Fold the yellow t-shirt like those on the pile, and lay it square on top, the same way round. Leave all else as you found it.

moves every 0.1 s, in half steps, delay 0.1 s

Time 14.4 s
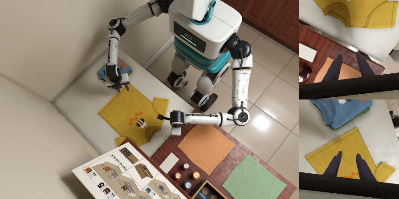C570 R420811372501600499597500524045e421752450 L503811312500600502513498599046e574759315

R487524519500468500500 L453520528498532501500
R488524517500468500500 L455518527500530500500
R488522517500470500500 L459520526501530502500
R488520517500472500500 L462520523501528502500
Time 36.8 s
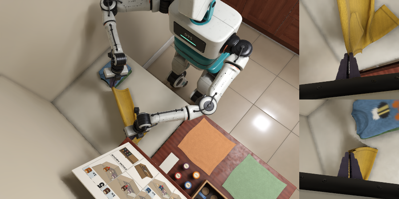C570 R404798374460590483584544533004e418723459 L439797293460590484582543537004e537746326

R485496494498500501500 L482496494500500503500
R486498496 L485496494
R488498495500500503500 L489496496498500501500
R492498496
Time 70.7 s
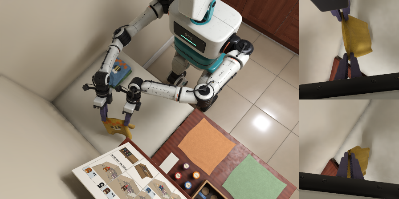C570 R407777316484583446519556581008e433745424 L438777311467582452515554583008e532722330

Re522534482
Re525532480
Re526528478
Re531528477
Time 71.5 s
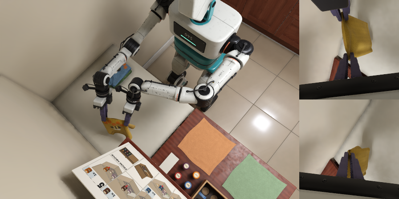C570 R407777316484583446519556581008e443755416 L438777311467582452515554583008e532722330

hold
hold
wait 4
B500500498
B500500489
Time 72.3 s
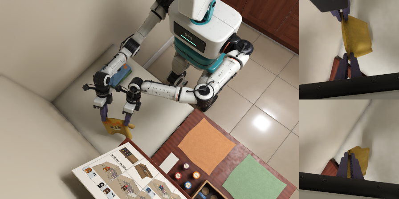C570 R407777316484583446519556581008e443755416 L438777311467582452515554583008e532722330

B500500475
R497500503 L497500503 B500500460
B500500448
R498500504 L498500504 B500500438
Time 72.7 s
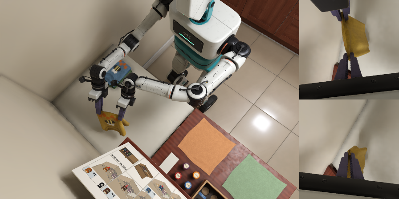C570 R394777333478583449528556578008e441755428 L424777324462582456524554581008e520722332

R500500503 B500500432
B500500429
B500500429
R500500500 B500500433
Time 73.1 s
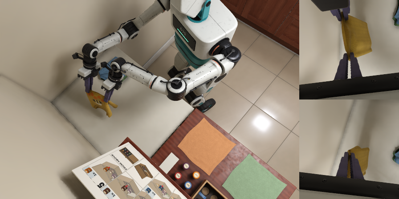C570 R375777368467583454544556570008e441755451 L403777353454582465541554574008e498722341

B500500440
B500500450
R502500499 B500500463
R502500496 L500500497 B500500477
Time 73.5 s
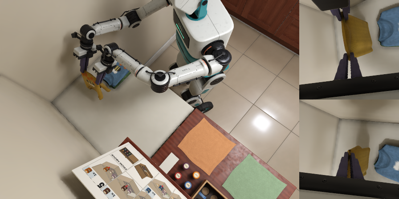C570 R366777395461583460554556563008e444756467 L391777377449582473551554566008e483722349

hold
R501500494 L502500496
R500500497
hold
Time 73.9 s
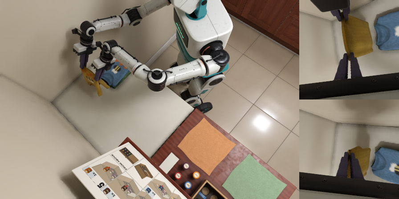C570 R365777397460583460555556562008e445755468 L391777378448582474552554566008e482722350

hold
R500500500 L500500500
hold
hold
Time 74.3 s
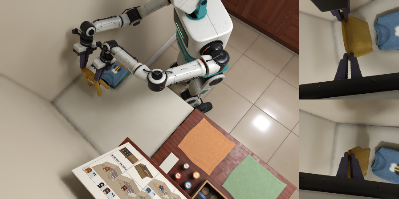C570 R365777397460583461555556562008e445755468 L391777378448582474552554566008e482722350

hold
hold
hold
hold
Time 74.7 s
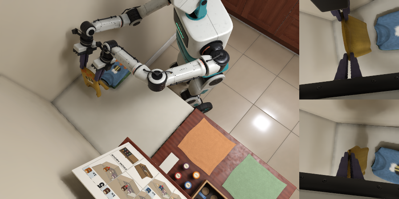C570 R365777397460583461555556562008e445755468 L391777378448582474552554566008e482722350

hold
hold
hold
hold
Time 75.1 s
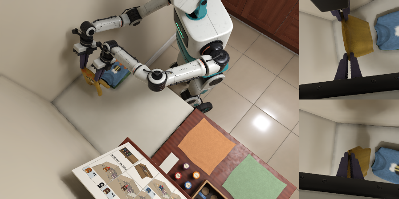C570 R365777397460583461555556562008e445755468 L391777378448582474552554566008e482722350

hold
hold
hold
hold
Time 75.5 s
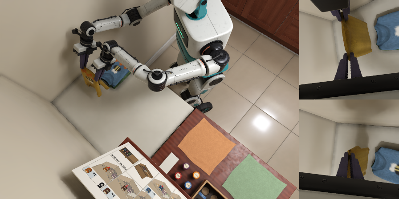C570 R365777397460583461555556562008e445755468 L391777378448582474552554566008e482722350

hold
hold
hold
hold
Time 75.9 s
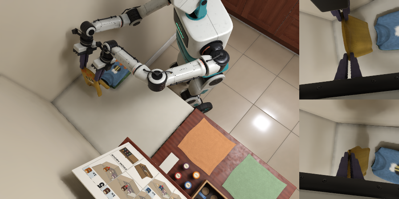C570 R365777397460583461555556562008e445755468 L391777378448582474552554566008e482722350

hold
R500508503 L500508500
R500518503 L498518501
R498524504 L497524503
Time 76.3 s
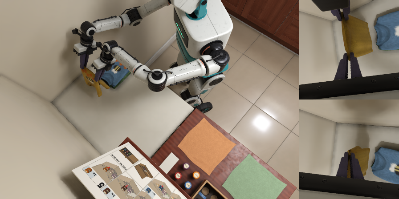C570 R365779398460583461555556562008e445757468 L391779378449582474552554566008e482723350

R498524504 L497522503
R499524506 L498524504
R499524506500502500500 L499524506500502500500
R499522506 L499524506
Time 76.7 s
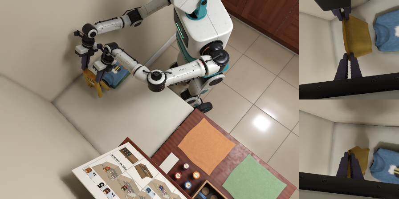C570 R365784399460583461555556562008e446760470 L390784379448582474553554565008e481726350

R501522507500502500500 L501522504500502500500
R501520507 L502518506
R504516507 L502514506
R509510511 L505510512
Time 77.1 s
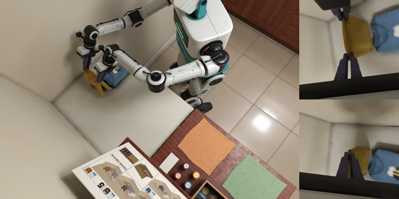C570 R365788400460583461556556561008e447763471 L390788380448582474553554565008e481728351

R513506515 L511508517
R517504520 L518506522
R520502525 L522504523498500501500
R524502526498500501500 L527504527
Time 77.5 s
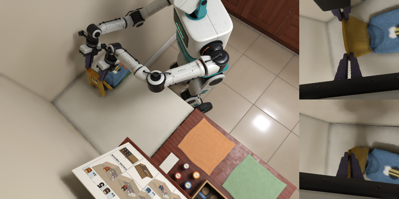C570 R369789404459583461556556561008e448768476 L394790385448581474553555565008e481729351

R527504527 L529504528e500492503
R526506525498500501500 L524504526498500501500
R520506525 L520504525
R519510523 L519508523
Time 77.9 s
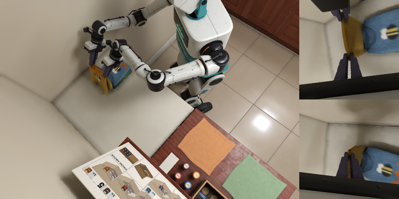C570 R374790410458582460555558560008e451775482 L399791390447580473553556564008e480728352

R519512520497500500500 L519510520497500500500
R518514519 L519512520
R518516519498500501500 L518514522498500501500
R517516517 L515516518
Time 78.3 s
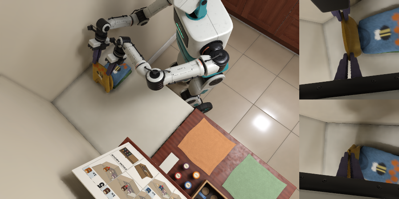C570 R378793415457581459555559559008e454780487 L403793395446580472552557563008e480729354

R516514516 L514516517498500501500
R514514517498500501500 L516516516
R514516517 L516516516498500501500
R513516515 L514516514
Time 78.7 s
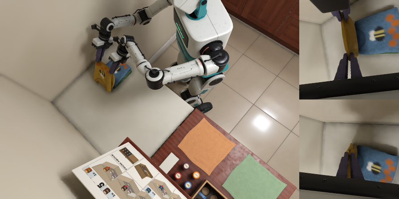C570 R382797418457580458554560559008e457784492 L406797399446579471552558563008e479731356

R511516514498500501500 L513518513498502501500
R511516514 L510516512
R510514512 L510514512498500501500
R508512509 L508512509
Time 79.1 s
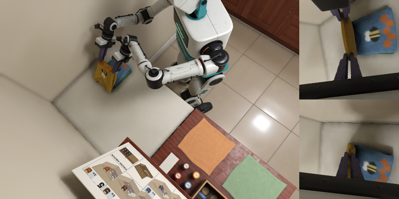C570 R384800421456579458554561558008e460787495 L409800401445578471551559562008e479733358

R506510508498500501500 L506510508
R505506503 L504506505
hold
R500500500
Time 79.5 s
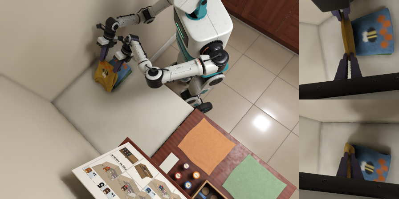C570 R385801422456579457553562558008e461789497 L410802403445578471551560562008e478734358

hold
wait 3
R503504503 L504504502
R505508506 L508508506498500501500
R509512511e515514506 L509510511
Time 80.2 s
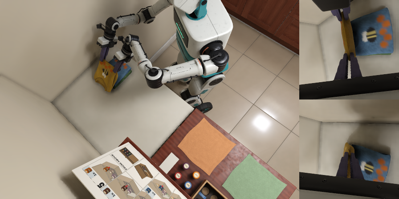C570 R386802423456579457553562558008e462789498 L411803403444578470551560562008e478734359

R510514512498500501500 L509512514e496498514
R510516512 L511516514e497502513
R511516514 L513516515498500501500
R511518517498500501500 L513518515
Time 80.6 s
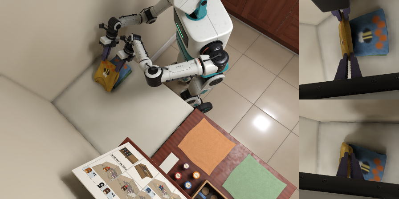C570 R388805426455578457553562558008e465793500 L413806406444577470551561561008e478735361

R512520518 L513518515498500501500
R514520517 L514520517
R513520515498500501500 L515520518498500501500
R514522517 L516522516
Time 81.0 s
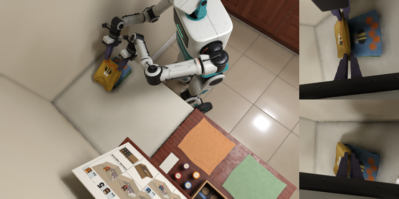C570 R391810429454577456552564557008e470796505 L416810410443576469550562561008e477738365

R517522517498500501500 L516522516498500501500
R516520516 L516520516
R514520517498500501500 L516520516498500501500
R514520517 L516520516
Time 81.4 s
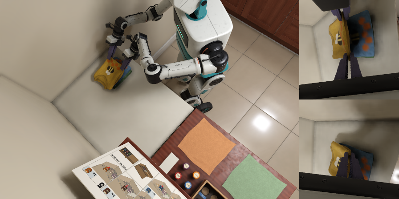C570 R394814433453576455551565556008e476798510 L419815413443575468549563560008e477741368

R516520516498500501500 L513520515498500501500
R511518514 L513520515498500501500
R510518512498500501500 L511520514
R510516512 L509516511498500501500
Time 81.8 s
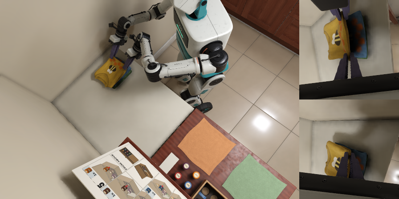C570 R397818436453575454551566556008e481800514 L422819416442575467549564559008e477744372

R512516511498500501500 L509516511
R509512508 L509514511498500501500
R506512508 L506510508
R504508505 L504506505
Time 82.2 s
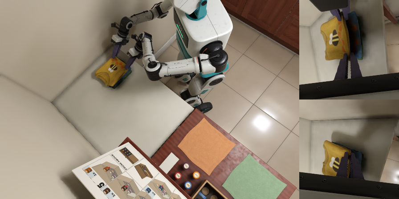C570 R399821438452574453550567555008e484801516 L424822418441574466548565559008e477747374

hold
hold
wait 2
R503500503498500501500 L503500503
R505502506 L505502503498500501500
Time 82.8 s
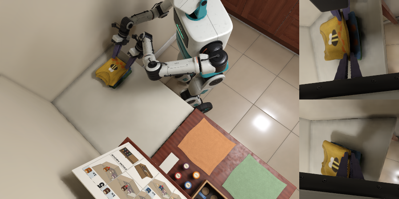C570 R399822439452574453550567555008e485801517 L424822419441574466548565559008e477747375

R508504506498500501500 L508504506
R508504506497500503500 L508504506497500503500
R508504506 L507504505
R506504508498500501500e518502503 L505504506498500501500
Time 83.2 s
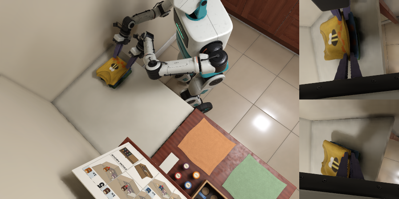C570 R401822440451573452549569554008e488801519 L426823420440572465547567557008e477748377

R505506506498500501500 L505504506498500501500
R504504505 L505504506
hold
hold
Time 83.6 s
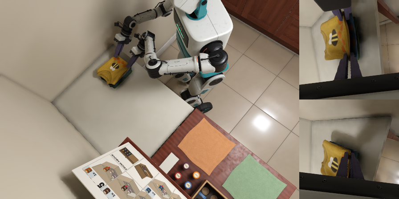C570 R402823441451572451549569553008e490801520 L426824421440571464546568557008e477748378

hold
R499500498500500500508 L500500500500502500508
R499498498500500500517 L499500498500502500517
R497496497 L497496497500500500500
R496494495500500500526 L496496495500498500523
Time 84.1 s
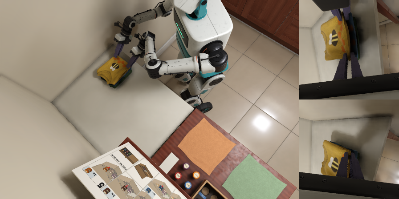C570 R402822441450572451548569553026e490801519 L426822420439571464546568556024e477748378

R493494495 L496500495
R493494495 L494498492
L492496494
R500496500 L497496500
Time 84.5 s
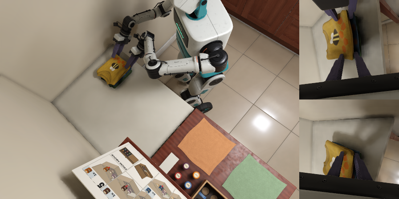C570 R401821440451572451549569553034e488801519 L425822420439571464546568557034e477747377

R504494505 L504494505
R509492511 L509492511
R514490514 L513488515
R515486518 L515486518e499488511
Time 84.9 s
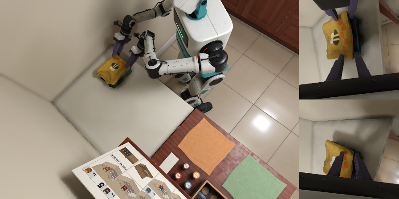C570 R402820442450572451549569553034e490801521 L427820422439571464546568557034e477747378

R517482520502500499500 L518482519502500499500
R517476520503500497500 L519476520503500497500
R517466520503500495500 L519466520505500496500
R515456518505500493500 L518456519506500495500
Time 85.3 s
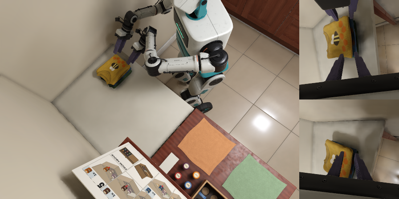C570 R406814446452574453550568554034e489799524 L431815426440573466547566558034e477744379

R511450514508500494500e465486498 L511450514506500492500
R506448508508500494500 L506448508506500492500
R504454502506500495500 L503456503506500495500
R500466500505500496500 L498466501503500497500
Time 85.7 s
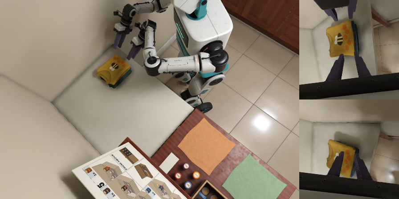C570 R408804448455578457553563557034e481795524 L433804428444577470551561561034e476739377

R500482500 L498482501
L500494500
R500500500
hold
hold
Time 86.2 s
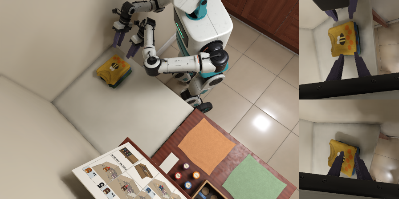C570 R408801448455579457553562558034e479794523 L433802428444578470551560562034e476737376

hold
R504494502500500500540 L503494503500500500540
R508486504498500501540 L507486505498500501540
R511480507497500503540 L512482505497500503540
R512480508497500503540 L515480506497500503540
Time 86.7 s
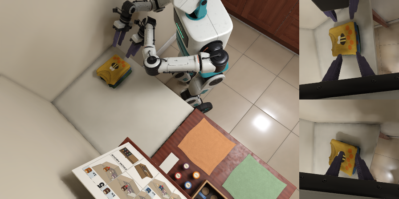C570 R409799449455578456553563557061e479794524 L434799429444577469550561561068e476736377

R514476507497500503540 L514478507497500503540e499482511
R515474506497500503540 L514476507497500503540
R515476506497500503540 L515474506497500503540
R514478507497500503537 L514476504497500503534
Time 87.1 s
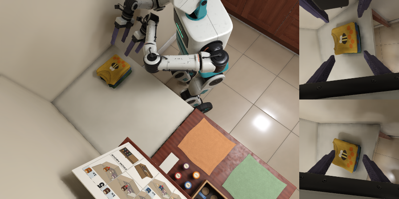C570 R412793451453576455551565556112e480794526 L437794430442575468549564559114e476733379

R511482507497500503500 L509480505497500503500
R507486505 L508484506497500503500
R503494503e505502496
hold
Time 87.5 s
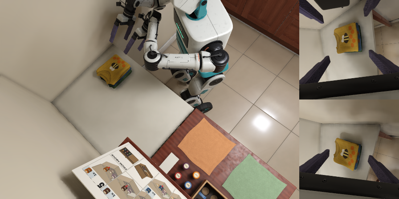C570 R414790452452574453550567555128e480793527 L439791431441573467548566558128e476731381

R502500499
hold
hold
hold
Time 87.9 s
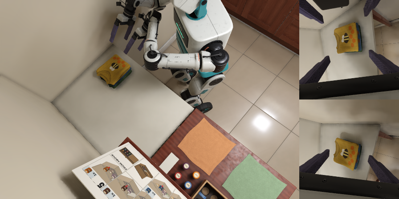C570 R414790452452574454550567555128e481794526 L439791431441573467548565558128e476731381

hold
hold
hold
hold
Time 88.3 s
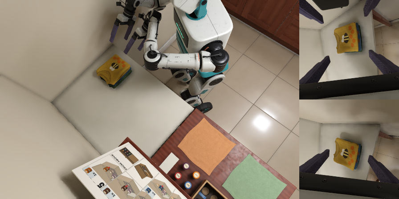C570 R414790452452574454550567555128e481794526 L439791431441573467548565558128e476731381

hold
hold
hold
hold
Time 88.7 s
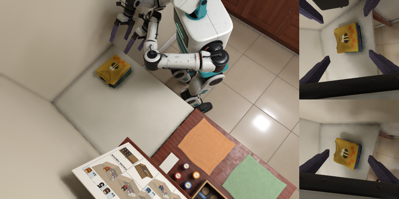C570 R414790452452574454550567555128e481794526 L439791431441573467548565558128e476731381

done
